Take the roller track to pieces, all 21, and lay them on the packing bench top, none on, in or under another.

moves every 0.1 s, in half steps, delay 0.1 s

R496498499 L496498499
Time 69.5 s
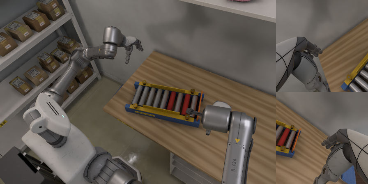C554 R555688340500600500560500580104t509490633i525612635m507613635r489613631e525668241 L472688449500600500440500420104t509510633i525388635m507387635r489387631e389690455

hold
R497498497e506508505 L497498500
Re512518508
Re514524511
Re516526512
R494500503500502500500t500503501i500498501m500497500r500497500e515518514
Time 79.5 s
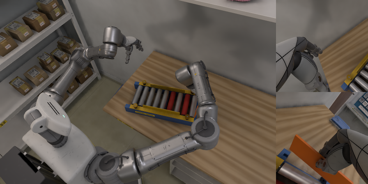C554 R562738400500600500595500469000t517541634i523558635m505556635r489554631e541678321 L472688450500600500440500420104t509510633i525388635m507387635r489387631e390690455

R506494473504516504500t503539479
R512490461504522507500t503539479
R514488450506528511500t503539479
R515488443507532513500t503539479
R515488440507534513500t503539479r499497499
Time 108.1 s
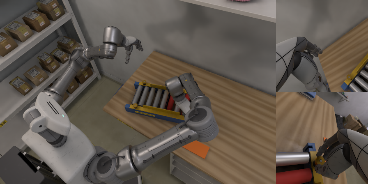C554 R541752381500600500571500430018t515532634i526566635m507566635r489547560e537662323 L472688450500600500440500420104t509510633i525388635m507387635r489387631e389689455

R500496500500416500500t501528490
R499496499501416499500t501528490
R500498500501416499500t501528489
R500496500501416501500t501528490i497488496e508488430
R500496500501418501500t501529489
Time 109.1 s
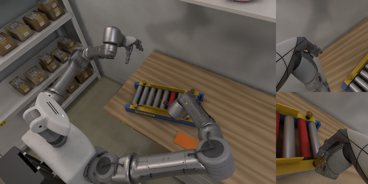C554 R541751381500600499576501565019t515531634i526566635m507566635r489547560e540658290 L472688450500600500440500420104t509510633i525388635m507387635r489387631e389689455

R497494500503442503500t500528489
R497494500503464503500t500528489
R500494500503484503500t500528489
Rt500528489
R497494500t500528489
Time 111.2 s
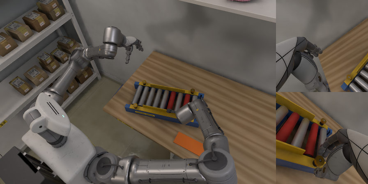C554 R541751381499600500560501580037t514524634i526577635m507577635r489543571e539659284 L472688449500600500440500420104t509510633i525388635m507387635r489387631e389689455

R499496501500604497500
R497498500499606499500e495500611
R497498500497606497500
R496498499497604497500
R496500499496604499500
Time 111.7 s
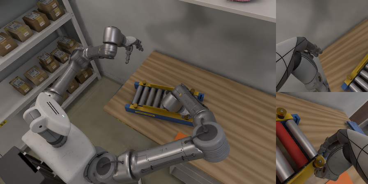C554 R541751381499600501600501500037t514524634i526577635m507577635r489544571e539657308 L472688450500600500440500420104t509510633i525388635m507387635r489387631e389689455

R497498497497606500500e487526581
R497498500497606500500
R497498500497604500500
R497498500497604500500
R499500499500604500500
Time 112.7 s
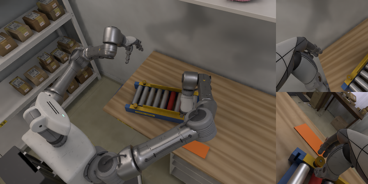C554 R541751381501600500466500406037t514524634i526577635m507577635r489544571e538674328 L472688450500600500440500420104t509510633i525388635m507387635r489387631e389689455

R500498497501606501500
R499498499501606501500
R499500499503606500500e519508430
R499498499503604500500
R499496499503604500500
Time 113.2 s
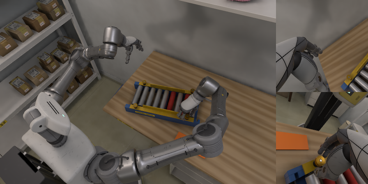C554 R541752381501600499404501473037t514524634i526577635m507577635r489544571e543679314 L472688450500600500440500420104t509510633i525388635m507387635r489387631e389689455

R497498500504606501500
R497498500504594501500
R497498500504574501500
R496498502503548500500
R497498500501522501500
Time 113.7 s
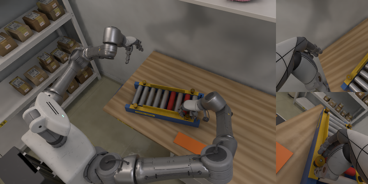C554 R541752381500600499416501555036t514524634i526577635m507577635r489544571e544676292 L472688449500600500440500420104t509510633i525388635m507387635r489387631e389689456

hold
hold
hold
Rt501504500i500498500m500497500
Rt501505500i500496500m500496500
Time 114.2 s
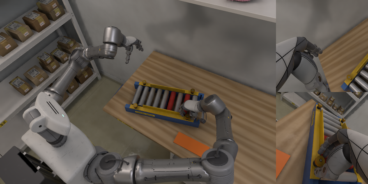C554 R541752381499600500422500563036t514524634i526577635m507577635r489544571e544676289 L472688450500600500440500420104t509510633i525388635m507387635r489387631e389689456

Rt501505500m500496500
Rt501505500i500496500m500496500
Rt501504500i500496500m500496500
Rt500499499m500496500
Rt500499499i500496500m500496500
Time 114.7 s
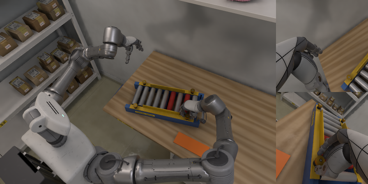C554 R541752381500600500422500563025t515530635i526571635m507571635r489544571e544676289 L472688450500600500440500420104t509510633i525388635m507387635r489387631e389689456

Rt500499500i500501500m500498500
R496496499501490499500t501511498i499497499m500496498r500500499
R497496497501474499500t502520495i499493498m500493497r500500497
R499498499500454500500t501515497i499495499m500495498e501508551
R497498500500432500500t501516496i499493498m499493497r500500497
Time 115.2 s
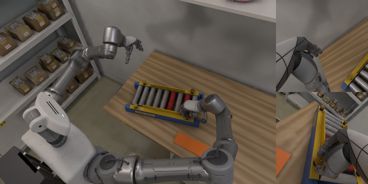C554 R541752381500600500417500556021t515532634i525569635m507568635r489544570e544677290 L472688450500600500440500420104t509510633i525388635m507387635r489387631e389689456

R496498499499420499500t501518494i499491497m499491496r500500497
R497498500499416499500t501521493i499489497m500489496r500500497
R497498500499414499500t502524491i498488496m500488495r500500497
R496498499499414499500t502526490i498487496m500487494r500501497
R496498499497414497500t502527490m500486494r500501497
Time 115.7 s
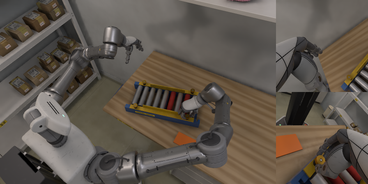C554 R541752381499600501402500481019t516533634i526568635m506568635r489544564e543680312 L472688450500600500440500420104t509510633i525388635m507387635r489387631e389689455

R496498499497414497500t502527490
R496496499497414497500t502527489r500501498e479488568
R497498497499416499500t502528489m499487494
R497498497499416499500t502528489r500501499
R497496497499414499500t502528489r499501499
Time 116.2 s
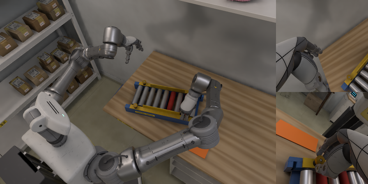C554 R541752381499600501437500423019t516533634i526568635m507568635r489545561e540677324 L472688450500600500440500420104t509510633i525388635m507387635r489387631e389689455

R497496497500414497500t502528489
R497496497500414497500t502528489e485470522
R498496496499414499500t502528489
R500498497499416499500t502528489
R500498497500416497500t502528489m500488495
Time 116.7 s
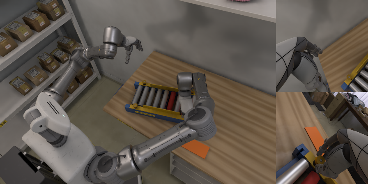C554 R541752381499600500517500401019t516533634i526567635m506567634r488546560e537669328 L472688450500600500440500420104t509510633i525388635m507387635r489387631e389689455

R500496497500416497500t502528490
R500496497500416500500t501528490
R500498497500416500500t501528489
R500498497501414499500t501528489e503472465
R500498500501414499500t501528489
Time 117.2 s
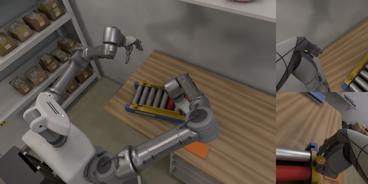C554 R541752381499600500581500442019t516533634i526567635m506567634r488546560e537661320 L472688450500600500440500420104t509510633i525388635m507387635r489387631e389689455

R500496500501416499500t501528489
R501496499500416500500t501528489
R501496499500416500500t501528489
R501496499503416500500t501528489i497488495
R500496500503416500500t501528489e505496419
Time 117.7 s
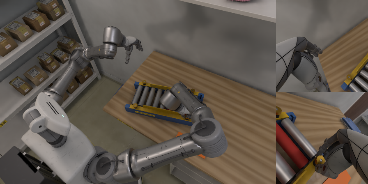C554 R541752381500600499600500508019t516533634i526567635m506567634r488546560e539658307 L472688450500600500440500420104t509510633i525388635m507387635r489387631e389689455

R500494500501416501500t501528489
R500494500501416501500t501528489i498488496
R500494500503414503500t501528489
R500492500504424501500t501528489e498504446
R500492500504442501500t501528489i498487496
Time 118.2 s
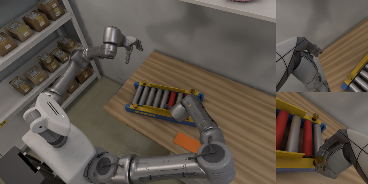C554 R541751381500600498566501575019t516533634i526568634m506567634r488546560e539658287 L472688450500600500440500420104t509510633i525388635m507387635r489387631e389690455

R500492500503462500500t501528489
Rt501528489
Rt500528489
Rt500528489
R500494503501500501500t500527489
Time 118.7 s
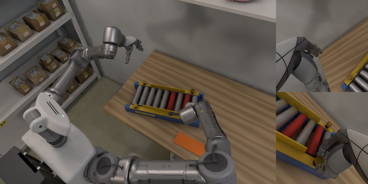C554 R541751381501600499540501592019t516533634i526568635m507567635r488546560e539659281 L472688450500600500440500420104t509510633i525388635m507387635r489387631e389689455

Rt500527489
Rt500528489
Rt500528489
Rt500514496i498493498m500494498
Rt500500499i500500501m500499500
Rt500499500i500501500m500501500
R499494501
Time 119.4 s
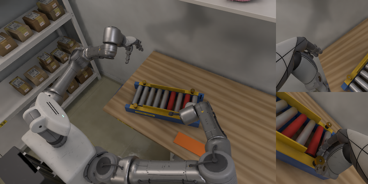C554 R541751381500600499540500592022t515531634i526569636m507568635r488546560e539659281 L472688450500600500440500420104t509510633i525388635m507387635r489387631e389689455

Rt500501500i500501499m500501500
Rt500501500i500501500m500502500
Rt500497499i500505500m500505500r500500501
Rt499494499i500507500m500507500r500498505
Rt499494500r501497507
Rt500497501r501498507
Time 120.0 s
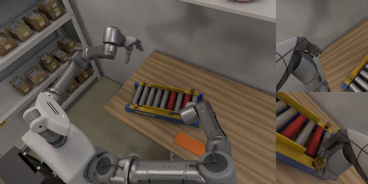C554 R541751381500600500540500592031t515527633i526574635m507573635r488546562e539659281 L472688450500600500440500420104t509510633i525388635m507387635r489387631e389689455

R496498499500512500500t500500501m500502501r500499505
R496498499500532500500m500501500r500500504
R496498499500558500500
R497498500500584500500i499500501
R499496501499600499500e500490591
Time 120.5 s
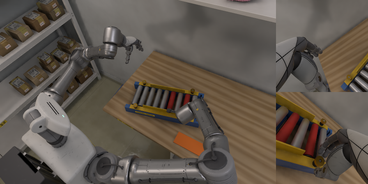C554 R541751381499600500566501575037t514524634i526577635m507577635r489543571e540658288 L472688449500600500440500420104t509510633i525388635m507387635r489387631e389689455

R499496501498604496500
R499496501497606497500
R497500500497606497500e490506612
R496500499497604497500
R494498497497604497500
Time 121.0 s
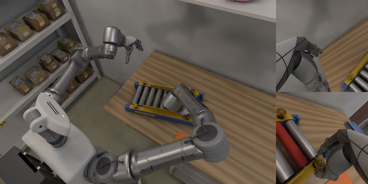C554 R542751381499600501600501491037t514524634i525577636m507577635r489543571e538658313 L472688450500600500440500420104t509510633i525388635m507387635r489387631e389689455

R496498499497606500500
R496500499497606500500e489532570
R496500499499604501500
R497500500499604501500
R499500499499606501500
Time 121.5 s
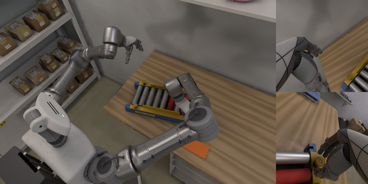C554 R541751381500600501558501418037t514524634i525577636m507577635r489543571e536664326 L472688450500600500440500420104t509510633i525388635m507387635r489387631e389689455

R497500497500604500500
R497500497500604500500
R499498499500604500500e508536497
R499498499500604500500
R497500500501604501500
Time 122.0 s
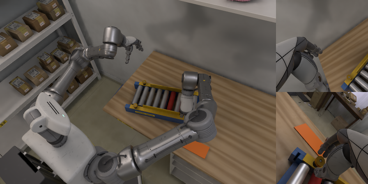C554 R541751381501600500467500406037t514524634i525577636m507577635r489543571e538674328 L472688450500600500440500420104t509510633i525388635m507387635r489387631e389689455

R499500499501606501500
R499498499501606501500
R499498499501604501500e518508429
R499498499504604501500
R499498499504606501500
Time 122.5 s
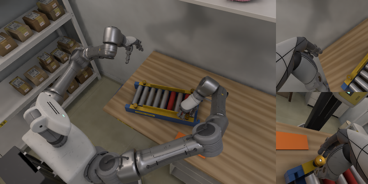C554 R541751381501600499404500473037t514524634i525577636m507577635r489543571e543679314 L472688450500600500440500420104t509510633i525388635m507387635r489387631e389689455

R497498497503606500500
R497496497503594500500
R497498500504574501500m499502501
R497498500504548501500
R499498499501522501500
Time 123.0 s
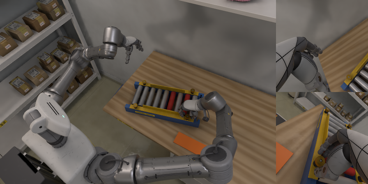C554 R541751381500600499416501555037t514524634i525577636m507577635r489543571e544676291 L472688449500600500440500420104t509510633i525388635m507387635r489387631e389690455

hold
hold
hold
Rt501504500i500495500m500497500
Rt501505500i500494500m500495500
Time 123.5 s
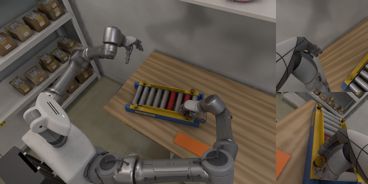C554 R541751381500600499422500563037t514524634i525577636m506577635r489543571e544676289 L472688450500600500440500420104t509510633i525388635m507387635r489387631e389690455

Rt501505500i500493500m500495500
Rt501504500i500493500m500495500
Rt501504500i500493500m500495500
Rt500499500i500498499m500495500
R497498500501490499500t500501500i500496499m500499500
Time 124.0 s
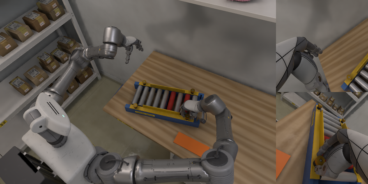C554 R541751381500600500422500563023t515530634i526569637m506570636r489543571e544676289 L472688450500600500440500420104t509510633i525388635m507387635r489387631e389689455

R497498500501474499500t501513496i499491497m500495497r500500499
R497498500500454500500t503524492i498486495m500491495r500500497e501508551
R497498500500432500500t502523493m500491496
R497496500499420499500t502523492i497486495r500500497
R496496499499416499500t502526491i497484495m500490496r500500497
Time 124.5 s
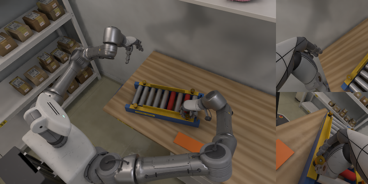C554 R541752381500600501406499535020t515532634i526567636m507567634r489543569e544677297 L472688450500600500440500420104t509510633i525388635m507387635r489387631e389690455

R496496499499414499500t503528490i497482494m500488495r500500497
R499496499499414499500t503529489m499487495r500500497
R499496499499416499500t503530489r500501497
R497498497499416499500t503529489r500501497e481492576
R496496499497414497500t503529489
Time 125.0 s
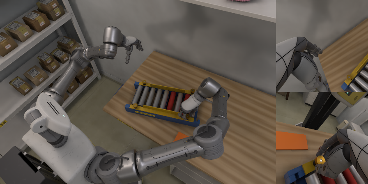C554 R541751381499600501409500459018t516532634i526566636m506567635r489544564e542680316 L472688450500600500440500420104t509510633i525388635m507387635r489387631e389690455

R496496499498414496500t503529489r500501498
R499498499500414497500t503530488
R499498499499414499500t503530488r500501499
R499498499499416499500t503530488r500501499
R499496499499416499500t503530488
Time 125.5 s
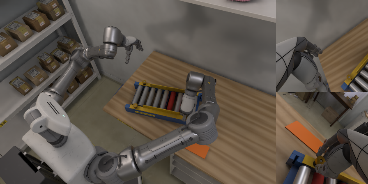C554 R541751381499600501464500407018t516532634i526566636m505567635r489545561e538675327 L472688450500600500440500420104t509510633i525388635m507387635r489387631e389690455

R497496497500416497500t503529489
R497498497500416497500t503530488e492468503
R499498499499416499500t503530488
R499496499500416500500t503530488
R500496497500416500500t502530488
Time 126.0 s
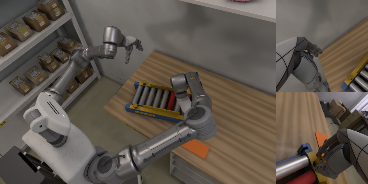C554 R541751381500600500540500408018t516532634i526566636m505567635r489546560e536667328 L472688450500600500440500420104t509510633i525388635m507387635r489387631e389689455

R500496497500416500500t502530488
R499496499501418499500t502530488
R499496499501418499500t502530488e506476456
R499496499500416500500t502530488
R499498499501416501500t502530488
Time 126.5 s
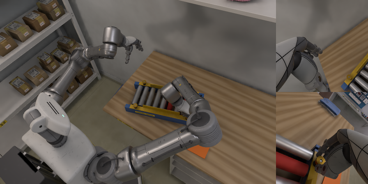C554 R541751381500600500593500462018t516532634i526566636m505567635r489546560e538660318 L472688450500600500440500420104t509510633i525388635m507387635r489387631e389689455

R500498497501416501500t502530488
R500496497501416501500t502530488e508492422
R501496499501416501500t502530489
R501496499503416500500t502530488
R500496497503416500500t502530489
